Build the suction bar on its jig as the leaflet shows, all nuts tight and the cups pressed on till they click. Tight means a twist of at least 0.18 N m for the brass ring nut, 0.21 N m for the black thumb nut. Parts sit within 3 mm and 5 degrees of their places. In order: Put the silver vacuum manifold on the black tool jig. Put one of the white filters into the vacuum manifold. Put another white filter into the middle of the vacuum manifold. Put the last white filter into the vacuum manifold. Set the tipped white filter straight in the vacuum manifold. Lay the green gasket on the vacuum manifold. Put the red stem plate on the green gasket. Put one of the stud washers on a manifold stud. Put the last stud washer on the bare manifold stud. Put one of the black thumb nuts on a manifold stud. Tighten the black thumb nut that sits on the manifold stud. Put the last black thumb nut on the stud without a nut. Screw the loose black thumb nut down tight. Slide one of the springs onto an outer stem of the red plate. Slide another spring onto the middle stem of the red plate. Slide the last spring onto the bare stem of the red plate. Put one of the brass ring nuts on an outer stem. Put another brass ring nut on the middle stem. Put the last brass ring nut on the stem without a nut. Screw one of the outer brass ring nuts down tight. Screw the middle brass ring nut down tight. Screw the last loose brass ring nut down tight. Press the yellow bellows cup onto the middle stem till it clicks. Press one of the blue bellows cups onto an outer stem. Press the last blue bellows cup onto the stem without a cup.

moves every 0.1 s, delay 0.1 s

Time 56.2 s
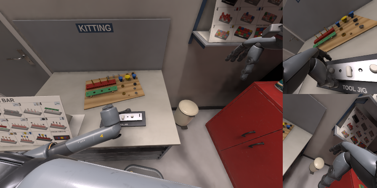C550 R590555336500600501517499598096t517487622i529606623m506607625r482607621e623526229 L452647330498600501552502415056t516502625i528404626m506453596r487460567e391599257 E510550

Lt500504499m500502493
Lm500500495
L500499500t500498501i500506501
L502493500500501500500t500492502i499512501e498497505
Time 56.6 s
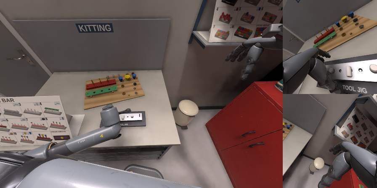C550 R590555336500600501517499598096t517487622i529606623m506607625r482607621e623526229 L452647330498600501552502415070t517513622i529395624m506457577r487460567e391599257 E510550

L504487500500503500500t500488502i499515500
L503489500500509500500t500489501i499512495
L503494500500516500500t500490497i499512488
L502498500499518500500t500491492i499512485
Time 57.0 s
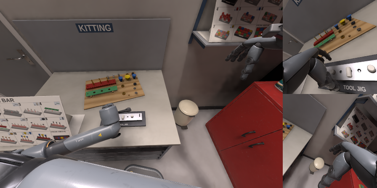C550 R590555336500600501517499598096t517487622i529606623m506607625r482607621e622526229 L454643330498600501543502410048t517500624i527413622m506457575r487460567e388595258 E510550

L502499500499518500500t500489486i499510489
L503499500500519500500t500489486i499510495
L504499500500519499500t500489491i499510499e486478500
L504499500500518499500t500489496i500505500e487478502
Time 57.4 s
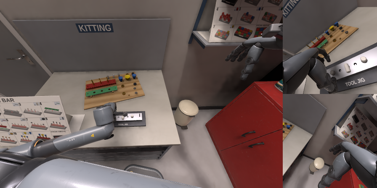C550 R590555336500600501517499598096t517487622i529606623m506607625r482607621e623526229 L455642330498600501520501402029t517487611i526426609m506457575r487460567e383589258 E510550

L504499500500518499500t500493500i500501500e489479502
L504500500500518499500t500499499i500503499m500500499r500500499e490479502
L504500500500519500500t500502500i500502500m500499500r500500499
L504500500499519500500t500498499r500501500
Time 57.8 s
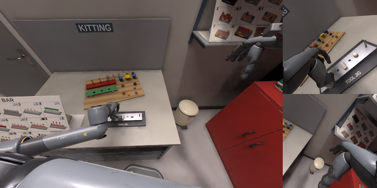C550 R590555336500600501517499598096t517487622i529606623m506607625r482607621e623526229 L457642330499600501489501401017t517479608i526432608m506456575r487460567e377578259 E510550

L505500500499518499500r500500501
L504500501500518499500t500496500
L504500501500518500500t500499500i500502500m500501499r500500499
L504500500503517502500t500499500i500499500m500501500r500500499
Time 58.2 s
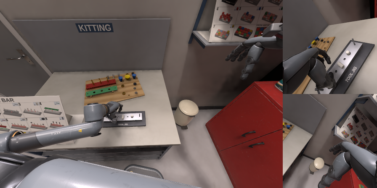C550 R590555336500600501517499598096t517487622i529606623m506607625r482607621e623526229 L458642331499600500465500406015t518476607i526433609m506456575r487460567e375572261 E510550

L504499499506515504500t500499500i500499500
L504499498509514505500i500499500
L504500498510513506500r500500501
L504501498511513507500
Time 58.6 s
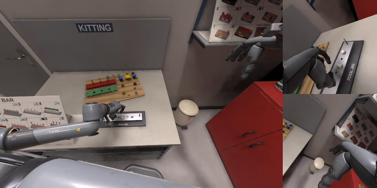C550 R590555336500600501517499598096t517487622i529606623m506607625r482607621e623526229 L460642331494599509443504418013t518475607i526433609m506457575r487460566e375568262 E510550

L504500498511513507500
L504500498511513506500
L504500499511513506500
L504500498511513507500
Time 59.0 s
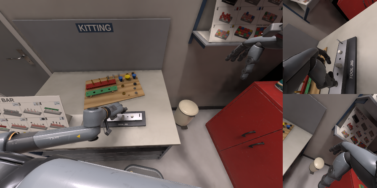C550 R590555336500600501517499598096t517487622i529606623m506607625r482607621e623526229 L462642330488595527427510432013t518475608i526433609m506457575r487460567e375570260 E510550

L503500498511513507500
L503501498511513506500
L503501498511513506500
L503500499511513507500
